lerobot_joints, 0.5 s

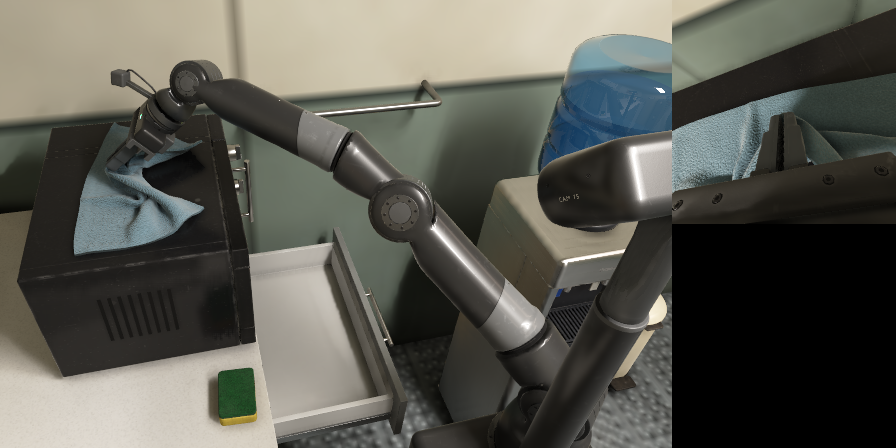R joints -38 50 38 29 -7 63 149, 554 692 1232, 8 73 -68, 99 -11 0, 4. Camera -358 540 1824, 73 -22 -65, -25 -97 4
{"j1.pos": -37.7, "j2.pos": 50.4, "j3.pos": 38.0, "j4.pos": 28.9, "j5.pos": -6.7, "j6.pos": 63.4, "j7.pos": 149.5, "grip.pos": 4}

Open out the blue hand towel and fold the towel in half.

{"j1.pos": -37.8, "j2.pos": 50.5, "j3.pos": 38.0, "j4.pos": 28.5, "j5.pos": -6.7, "j6.pos": 63.6, "j7.pos": 149.5, "grip.pos": 24}
